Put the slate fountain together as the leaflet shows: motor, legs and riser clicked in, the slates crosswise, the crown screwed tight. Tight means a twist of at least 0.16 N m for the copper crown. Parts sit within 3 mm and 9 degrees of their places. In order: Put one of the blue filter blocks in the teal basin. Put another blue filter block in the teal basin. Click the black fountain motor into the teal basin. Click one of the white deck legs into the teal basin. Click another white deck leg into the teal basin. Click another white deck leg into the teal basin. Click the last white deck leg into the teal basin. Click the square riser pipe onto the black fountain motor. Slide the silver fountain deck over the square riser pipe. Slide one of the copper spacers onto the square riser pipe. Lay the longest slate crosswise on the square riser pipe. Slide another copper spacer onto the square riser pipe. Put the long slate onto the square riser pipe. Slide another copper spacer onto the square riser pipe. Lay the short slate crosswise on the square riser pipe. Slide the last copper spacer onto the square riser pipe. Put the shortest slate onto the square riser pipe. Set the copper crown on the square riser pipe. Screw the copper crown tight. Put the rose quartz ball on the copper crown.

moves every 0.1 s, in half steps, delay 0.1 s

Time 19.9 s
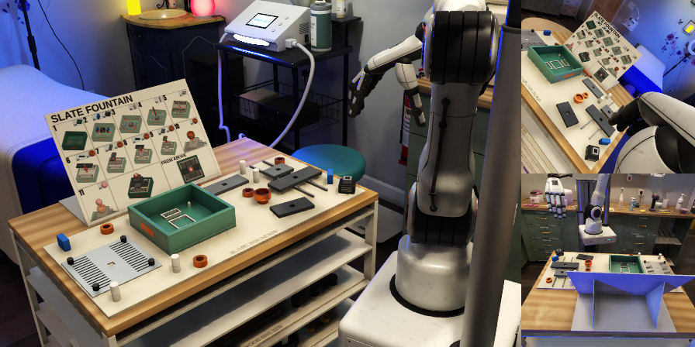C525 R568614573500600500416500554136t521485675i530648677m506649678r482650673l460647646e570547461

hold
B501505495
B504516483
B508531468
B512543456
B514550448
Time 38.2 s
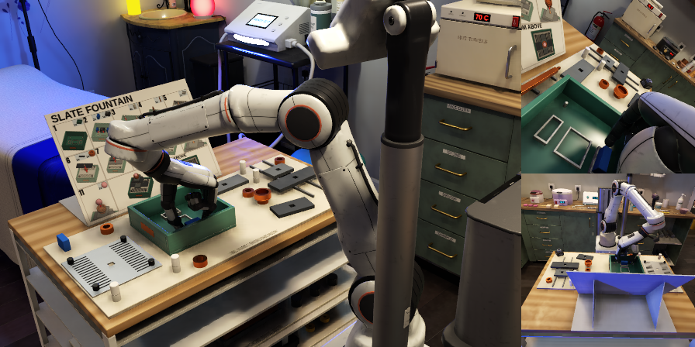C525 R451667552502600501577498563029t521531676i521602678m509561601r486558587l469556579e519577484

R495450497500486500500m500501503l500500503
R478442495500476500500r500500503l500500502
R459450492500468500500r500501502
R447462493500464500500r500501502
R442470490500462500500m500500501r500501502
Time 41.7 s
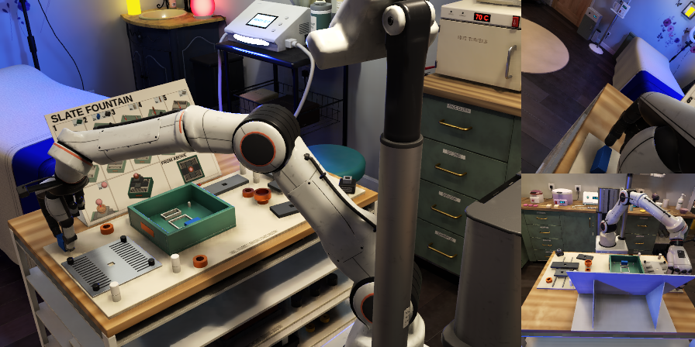C525 R376669543499600502437498577030t521531676i521603678m509561605r486557594l469556584e499589487

hold
hold
R504496502
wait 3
Rt500504501i500495500
hold
Ri500495500
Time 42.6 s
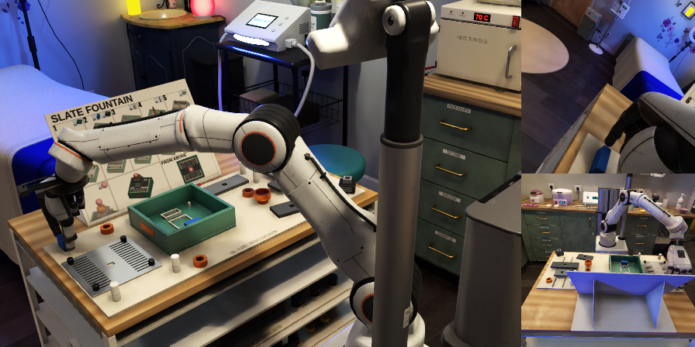C525 R376669543499600502437498577028t521532676i521602678m509561605r486557594l469556584e499589487

Rt500505500i500495500
Rt500505500i500495500
Rt500504499i500496499r500500499
Rt501511497i501489497m500500497r500501497l501500497
Rt502517496i502483496m500499495r500500496l501501496
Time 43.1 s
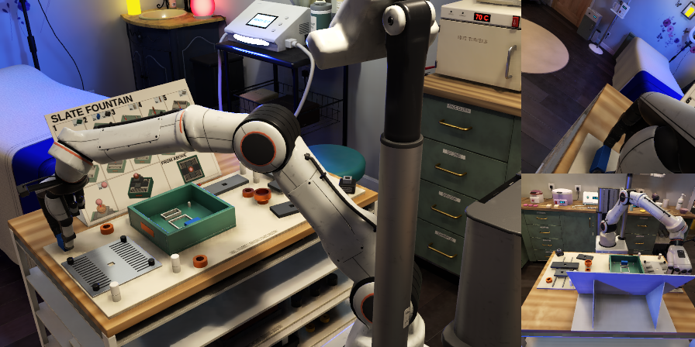C525 R376669543499600502437498577020t521537677i522596678m509561605r486557594l469556584e499589487

R503492499i502485496m500500495r500500496
R503480499i502484496m500500495r500500496l501501496
R503466499t501515496i502486496m500500495r500500496
R503454499t501514497i502487497m500500496r500501496l501501497
R503460499t501513497i502488497m500500496r500501496l500501497
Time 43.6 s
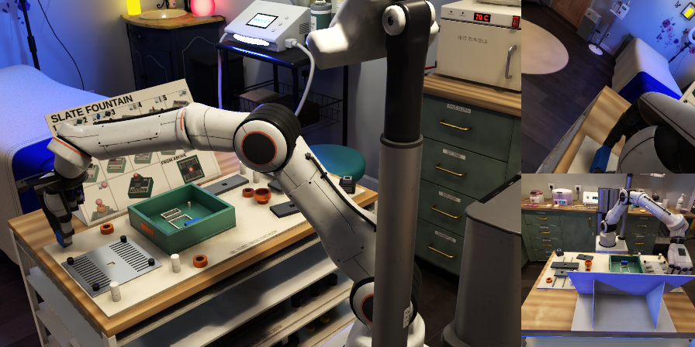C525 R376665543499600502437498577018t521539677i522594678m509561597r486557587l470557578e500588487

R504478500t501512497m500500496r499501496l500501497
Ri501489497m500500496r499501496l500501497
Rm500501497l500501497
hold
R507488504499492502500t501513497i502488497m500502498r500502498l500501499
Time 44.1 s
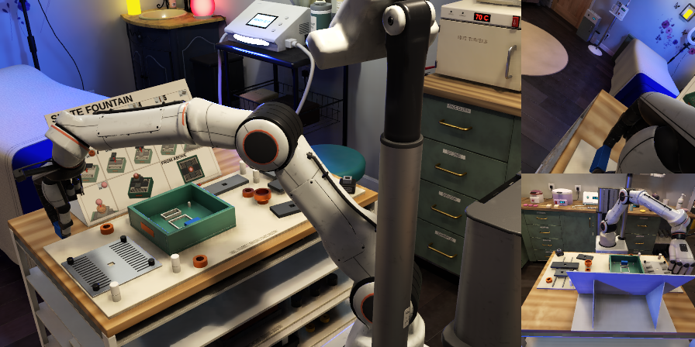C525 R376660543499600502437498577018t521539676i522595678m509562591r486558581l469559574e500588486

R514468507499480502500
R526456516496470503500i502486497r500502499
R538458522495466502500
R547468527494464503500t501514497
R550472529494464503500i501487497
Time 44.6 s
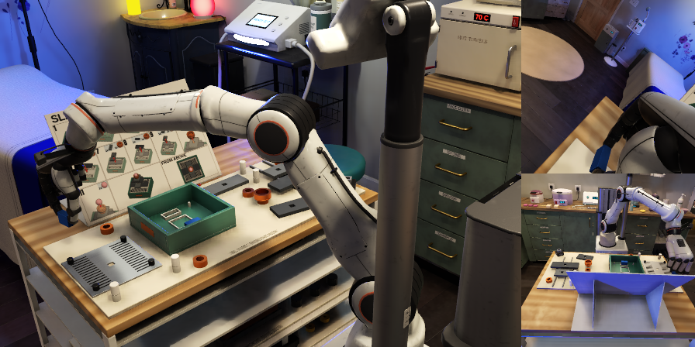C525 R382652546498600499420499560019t521539676i522595678m509564589r486561580l469560572e509583489

R552480530495466502500t501513497
R553486528493464501500t501512497i501488497
R558492528493464501500t501511497i502489497
R559494529494464499500
R559496529492464498500t501511498
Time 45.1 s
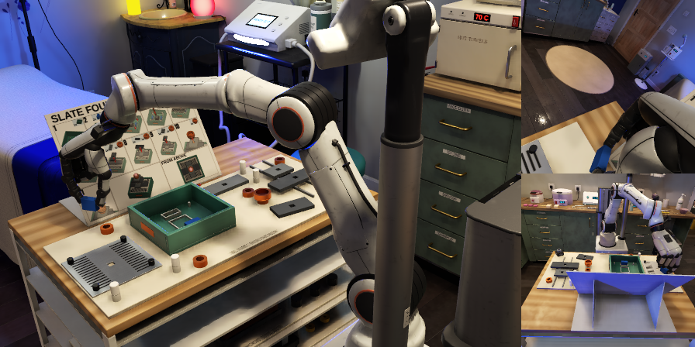C525 R394649553498600495406500533019t521539676i521595678m509564589r486561580l469560572e515581493

R558498528492464498500t501514497i501487497
R559500531492464498500t501516496i501485496
R555500529492464498500
R553502528493464496500
R557508525494464495500t501515497
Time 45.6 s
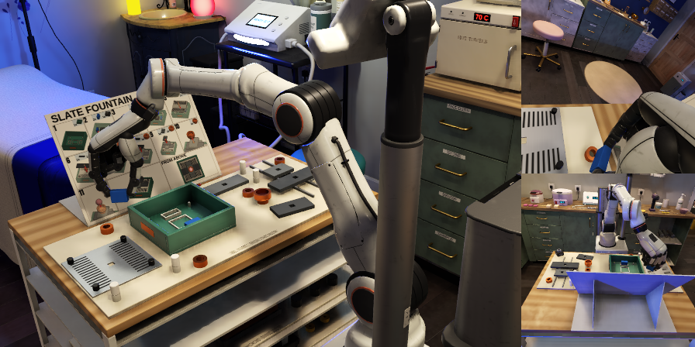C525 R410648560501599490400501500019t521539676i521594677m509564589r486561580l469560572e517583501

R556510527494464495500
R551512527494464495500t501514497i502486497
R551518527494464495500
R551522524494464495500t501513497i502488497
R547528522495464493500t501512497
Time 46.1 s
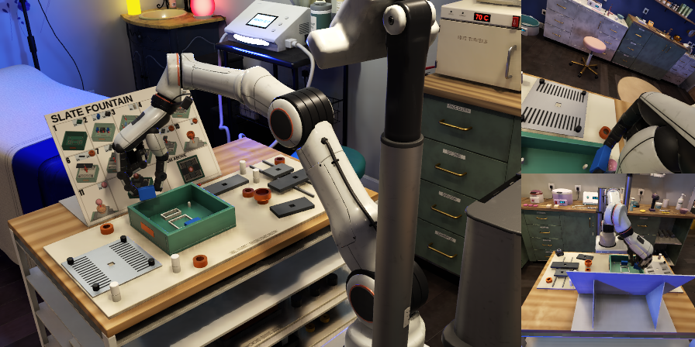C525 R424651568508599488406503466019t521539676i521595678m509564589r486561580l469560572e515590513

R543536522495464493500t501511498i502489498
R530540516495468493500i502490498
R519544507497476494500
R507534499498486495500t500510498
R504514497499494497500t500509498i501491498
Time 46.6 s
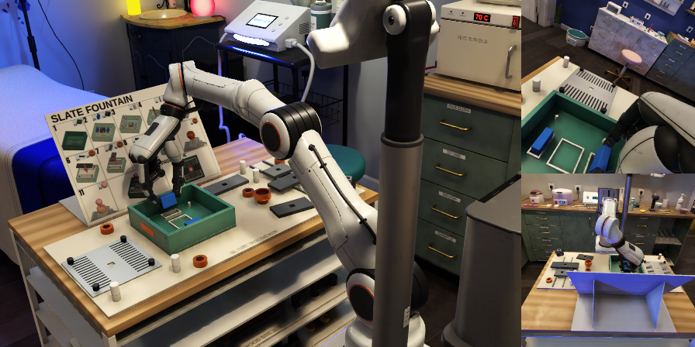C525 R434661573515598489421505439019t521539677i522595678m509564589r486561580l469560572e510601523

hold
R503498499t501508498i501492498
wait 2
Rt501510498i501491498
Rt501512497i501489497
hold
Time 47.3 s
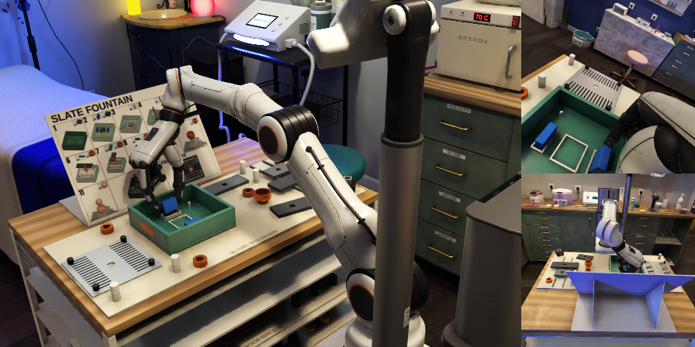C525 R434663572516598489422505437019t521538677i522595678m509564589r486561580l469560572e509602523

R502500496i501488497
Rt501513497i502487497
R503498499t501514497i502486497
hold
R504500500502498501500
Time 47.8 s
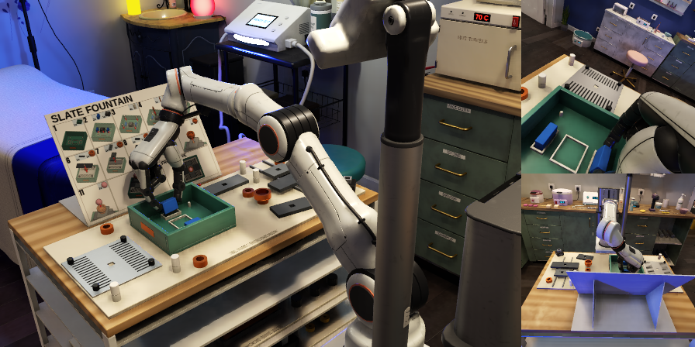C525 R434663572516598489422505437019t521539676i521595678m509564589r486561580l469560572e509602523

R504504500505498503500i502487497
R504506500
R503506499t501512497i502488497
R496504500
R492500503501500503500
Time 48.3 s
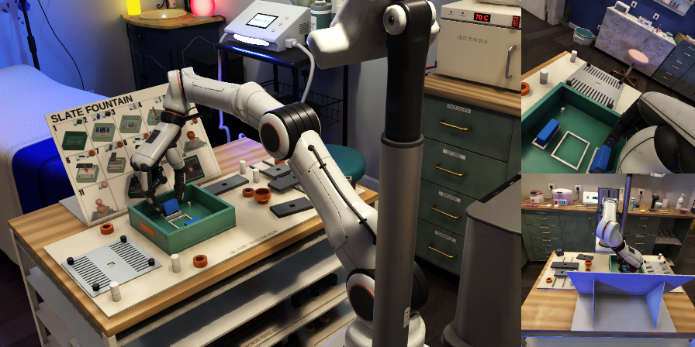C525 R434665573515598491423506437019t521539676i522595678m509564589r486561580l469560572e510600522

R500500500507498513500
R510500494513500523500
R516500490514502525500t501514497i502487497
R515504492511500522500t501514497
R509508496507500513500i501487497
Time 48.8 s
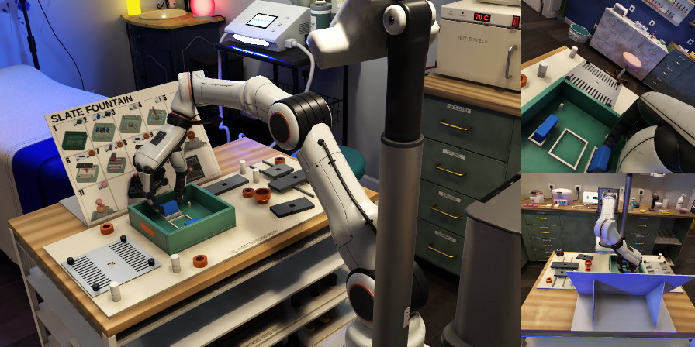C525 R434665572502600498422501437018t521539676i522593677m509564589r486561580l469560572e516592516

R505506498503500504500i501488497
R504502500t501511497i501489497
Rt500510498i501490498
R503500499t500509498i501491498
Rt500508498
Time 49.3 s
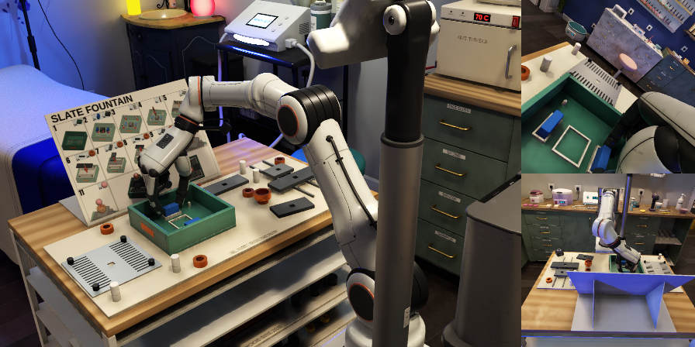C525 R435667572497600501423498437016t521541676i521594678m509564589r486561580l469560572e519589514

Rt501506499i501493499
Rt500502500i500498500
Rt500499500i500501500
Rt500499500i500501500
Rt500498500i500501500
Rt500498500i500502500
Rt500493500i500506500m500499503r500499502l500499502
Rt501490500i500509500m500499508r500498506l499500504
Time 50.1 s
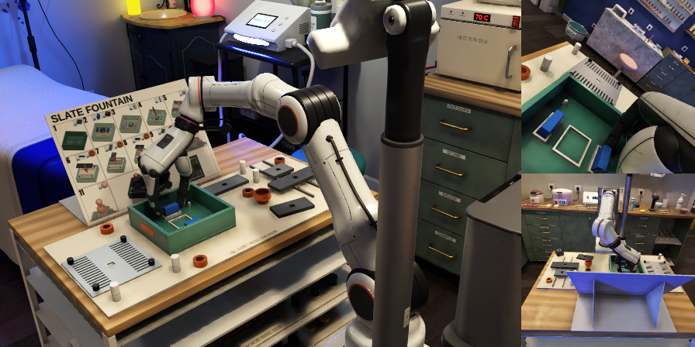C525 R435667572497600501423498437022t520537676i521597678m509564589r486561580l469560573e519589514

Ri500506500m500498510r500498505l500498505
Ri500503500m500499510r500498509l502497508
Rm500500507l502497505
Rm499500505r500499506l501498504
R503494499l500500502
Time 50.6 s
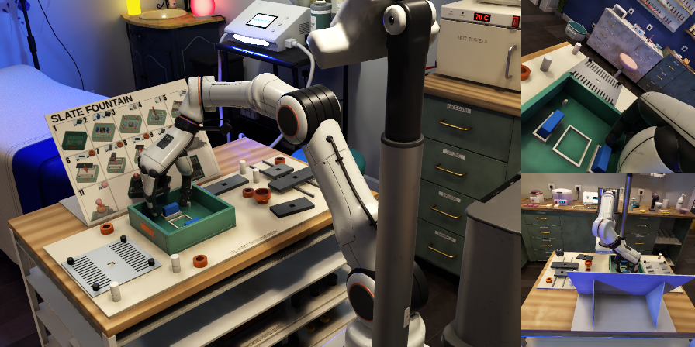C525 R435667572497600501423498437034t521528676i521605678m509562604r486557592l470556582e519589514

R504470497500504500500r500500502l500500502
R510442498500508500500l500500502
R536426505500514500500
R566426516500518500500
R588440521500522500500l501500500
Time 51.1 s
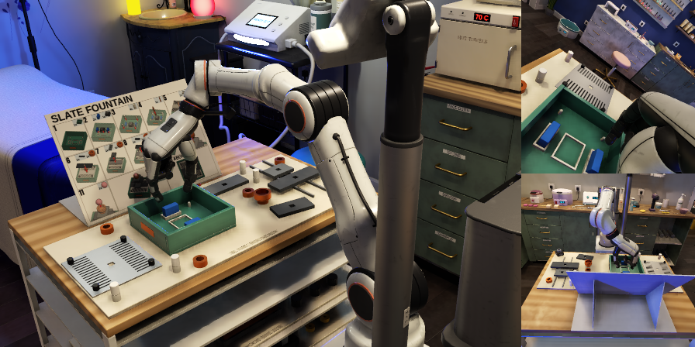C525 R440655573497600501418499443034t521528676i521605678m508561605r486557593l469555585e522586511

R594460522498522499500
R601474523498522499500
R604484525498522499500
R605490523498520499500
R608496522499520497500
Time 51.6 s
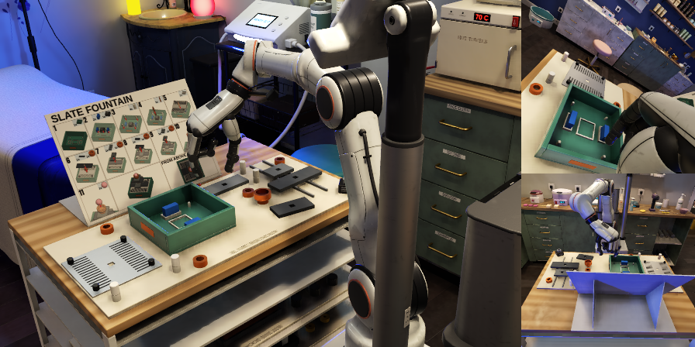C525 R470646580496600501407497464034t521528676i521605678m508561605r486557593l470556585e539577501

R607500524499522497500
R608502527499522497500
R609504525497522496500
R608506522497522496500
R607508524499522497500
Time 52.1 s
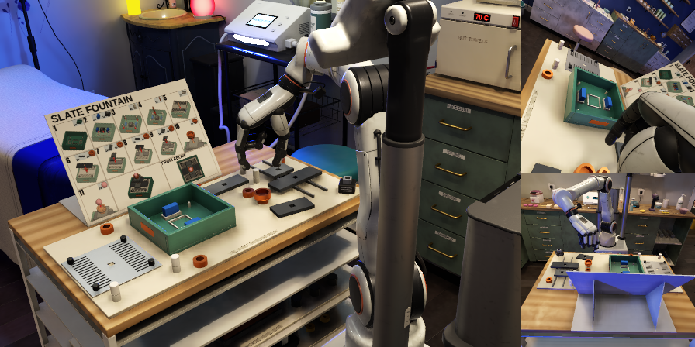C525 R499647587497600500401497485034t521528676i521605678m508561605r486557593l470556585e547575496

R604510525499520497500
R603512527499520497500
R605516528499522497500
R608520527499522497500
R609524525499522497500
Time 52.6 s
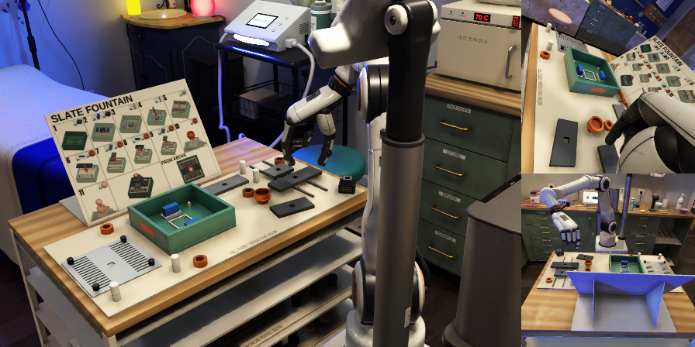C525 R525650594496600500400496503034t521528676i521605678m508561605r486557593l470556585e552575496

R605528523499522497500
R599532522501520498500
R569536516502514496500
R539536507500510496500
R512520502
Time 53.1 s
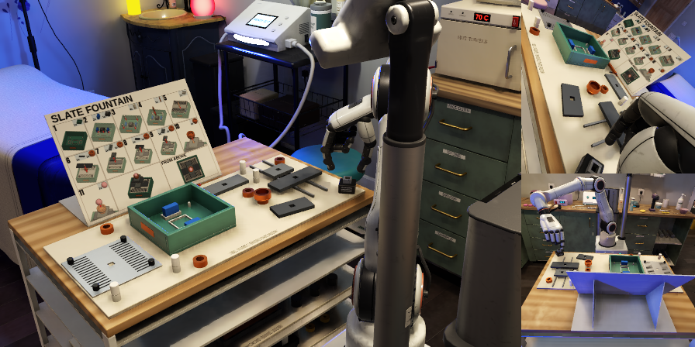C525 R549658600497600500402497521034t521528676i521605678m508561605r486557593l470556584e559576500

R503506499
hold
hold
hold
hold
R498498499
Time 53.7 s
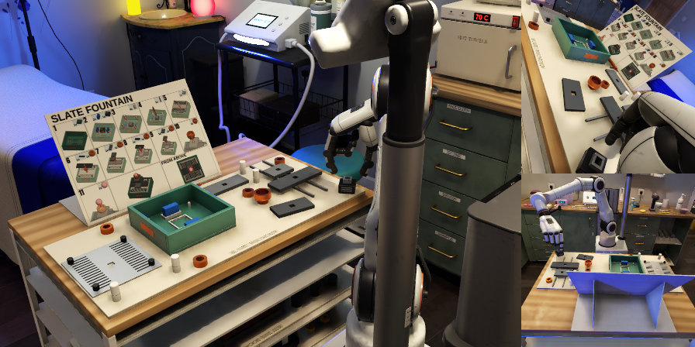C525 R550660600498600500402498522034t521528676i521605678m508561605r486557593l470556584e559576500

hold
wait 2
R496518498
R494536499502502501500
R494544499
R496538500
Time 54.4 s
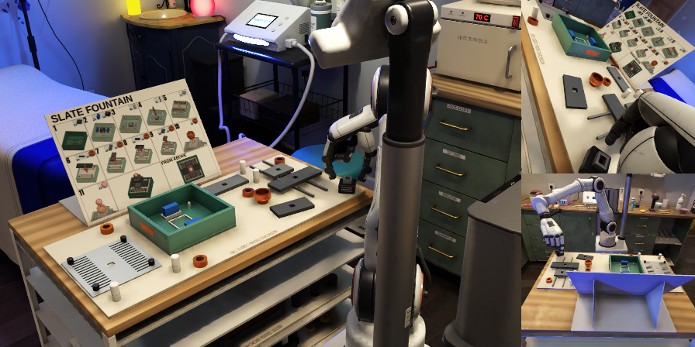C525 R549667600497600501403497523034t521528676i521605678m508561605r486557593l470556584e559577501

R498522499
R499506497
hold
hold
Rt500502500i500497500
Rt500508500i500495500
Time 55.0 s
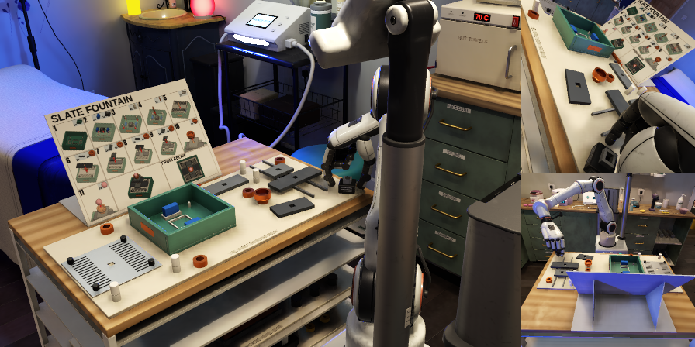C525 R549670600497600501403497523034t521528676i521605678m508561605r486557593l470556584e559577502

Rt500504500i500495500m500501501
Rt500504500i500495500
Rt500497500i500495500
Rt500499500i500498500
Rt500507499i500493498m500500499r500500499l500500499
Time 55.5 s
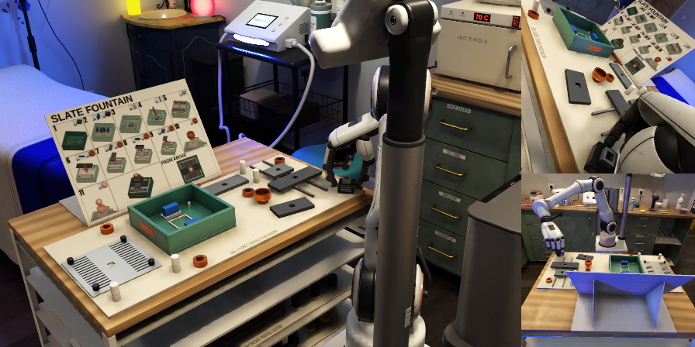C525 R549670600497600501403497523027t521531676i522598678m509562605r486557593l470556584e559577502

Rt501518497i501484496m500500496r500500496l500500497
Rt500499500i499499500m500500501r500500501l500500501
Rt501506499i501493499m501500500r499500500l501500500
Rt501516496i502484496m500500497r499501497l500501497
Rt502524494i503477493m500500495r500500496l501500496
R501496498t502521495i503479494m500500495r500500496l501501496
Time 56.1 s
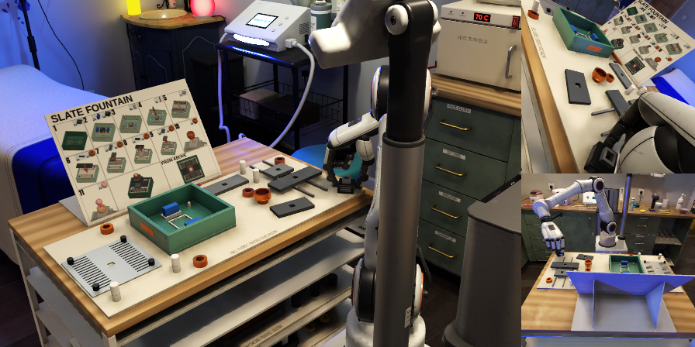C525 R549670600497600501403497523022t521535676i522595678m509562603r486557591l470556583e559577502

R501486498m500500496r500501496l501501497
R501474498i502481495m500500496r500501496l501501497
R498462499t501520495m500500496r500501496l500501497
R496456498t501519496i502482496m500500496r500501496l500501497
R498468499t501518496i503483496m500500496r500501496l500501497
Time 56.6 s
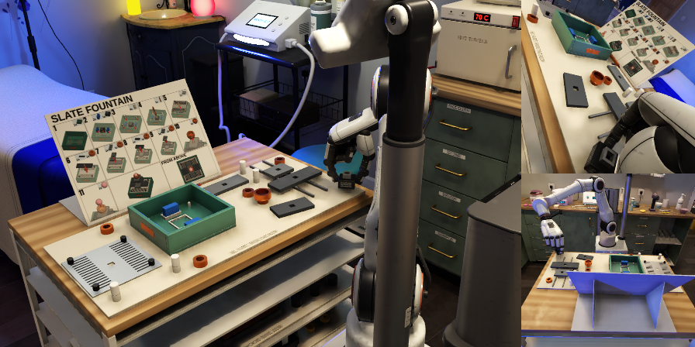C525 R549664600497600501403497523021t521536676i521595677m509562595r486558584l470558576e559576500

R498486499t501517497i503484496m500501496l500501497
Rt501515497i502485496r499502498
Rt501513497i502486496m500502498r499502498
R497496496t501511497i501489497
R479484489498494499500t501511498r500502499
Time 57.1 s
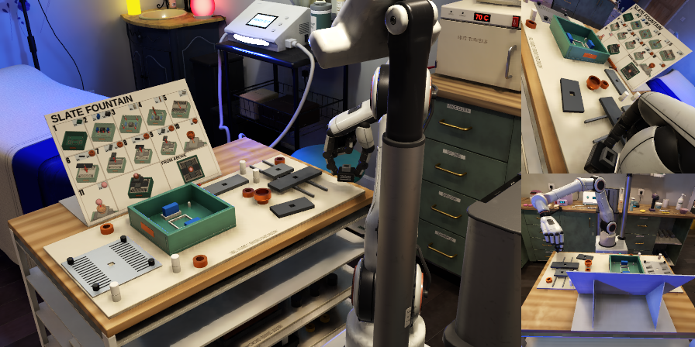C525 R549661600497600501403497523022t521535676i522595678m509563590r486560580l469559573e559576500

R454470480498488499500t501512498
R426464468498482499500t501514497i502487497
R409466462498478499500
R401468460498476499500
R401472460496476498500
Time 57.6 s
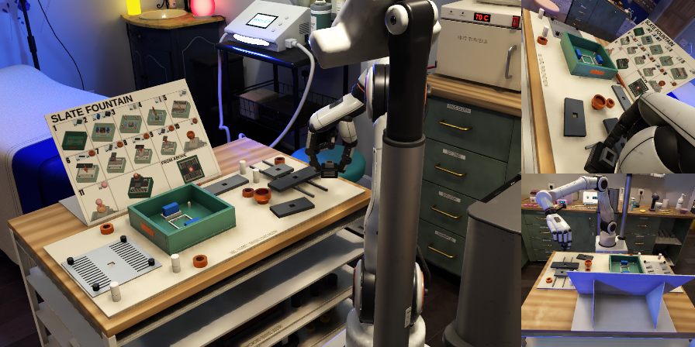C525 R531653593499600500400499508023t521535676i522595678m509564589r486561580l469559573e553574494

R402478463496476500500
R399484465497476501500
R395488463497476501500
R395492459497476501500
R397496460497476501500
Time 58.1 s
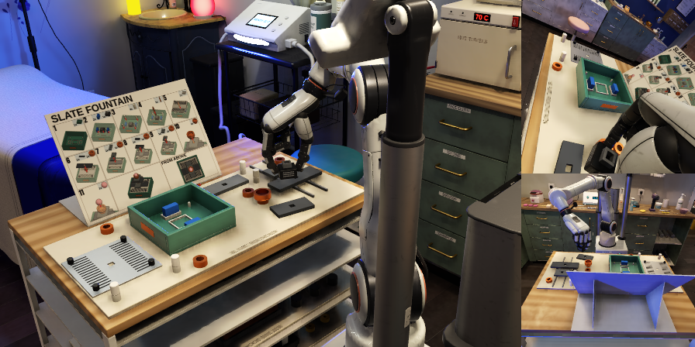C525 R506649584501600498401501487023t521535676i522595678m509564589r486561580l469559573e548574493

R394496461497476501500
R395496463498476499500
R397496464498476499500
R398500462497476501500
R399504461497476501500
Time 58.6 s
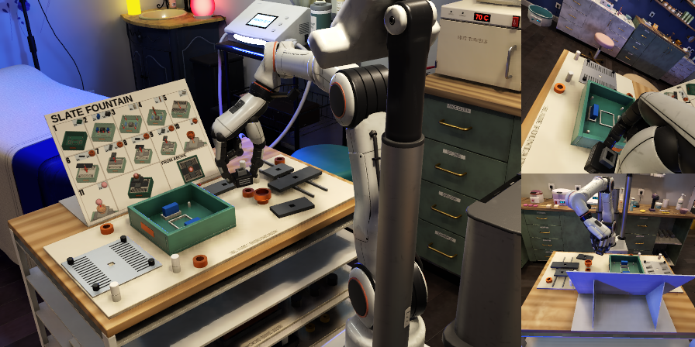C525 R478648573505600496407503464023t521535676i522595678m509564589r486561580l469559573e540575497

R398512462499478502500
R399520465499478502500
R407538467500476500500
R420554472500478500500
R451560481499484502500
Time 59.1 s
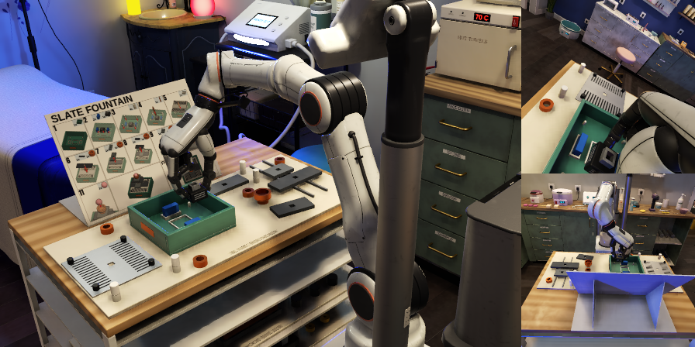C525 R450653563508600497417505444023t521535676i522595678m509564589r486561580l469559573e527581504

R481554493499490502500
R499530497
R502510501
R504498502501500503500
hold
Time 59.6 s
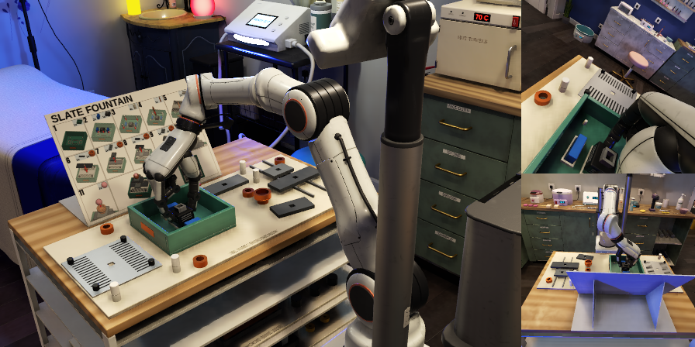C525 R443664561509600497423505437023t521535676i522595678m509564589r486561580l469559573e522584507

hold
R503502499501500503500
R502504501
R502504501
R499506502500498500500
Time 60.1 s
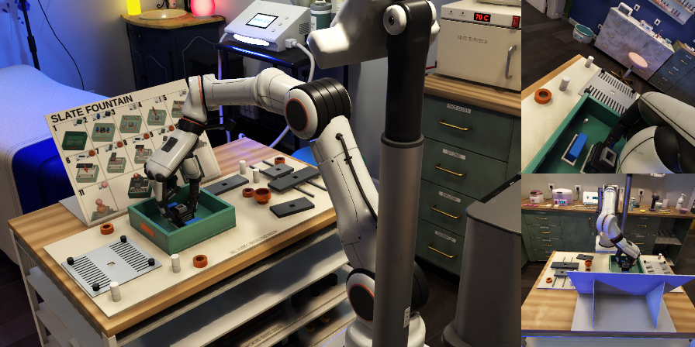C525 R443665561507600497423504437023t521535676i522595678m509564589r486561580l469559573e522584507

R495504502
R491500500
R498498499501500507500
R504500500502500513500
R507502499502502514500
